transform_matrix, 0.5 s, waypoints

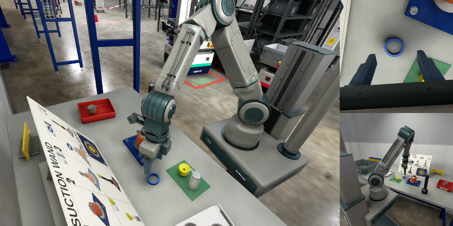R 487 9 77, 0 1 -100, -81 -58 -1, 66. Base. Camera 674 352 569, -44 -68 -59, -87 47 11
matrix: 0.582 -0.813 0.004 0.487 -0.813 -0.582 0.008 0.009 -0.004 -0.008 -1.000 0.077; gripper: 0.066
base: 0.000 0.000 0.000

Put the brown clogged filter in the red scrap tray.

matrix: 0.582 -0.813 0.000 0.472 -0.813 -0.582 0.008 -0.071 -0.006 -0.005 -1.000 0.149
